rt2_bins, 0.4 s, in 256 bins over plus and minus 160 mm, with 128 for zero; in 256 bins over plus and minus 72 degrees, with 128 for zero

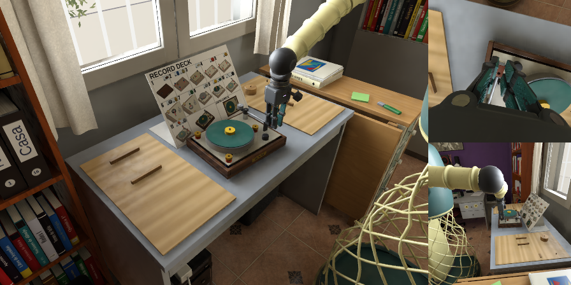R 572 163 112, 1 0 -100, -5 100 0, 15. Base. Camera -58 887 734, 64 -46 -61, -59 -81 -1

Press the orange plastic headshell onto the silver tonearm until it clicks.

0 128 128 124 128 128 128 255 128 128 128
